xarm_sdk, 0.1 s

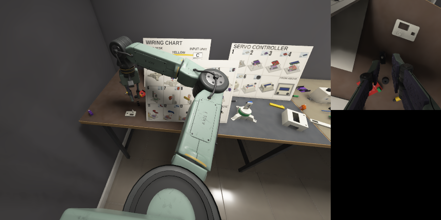R 683 223 75, -1 0 -100, -38 92 0, 22. Base. Camera 234 8 482, 66 7 -75, 10 -99 0
arm.set_servo_cartesian([682.8, 223.3, 74.6, 179.9, -0.3, -157.5])
arm.set_gripper_position(158)
base.move(0.0, 0.0, 0.0)

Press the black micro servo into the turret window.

arm.set_servo_cartesian([685.9, 222.6, 66.6, 179.9, 0.2, -157.5])
base.move(0.0, -0.1, 0.0)
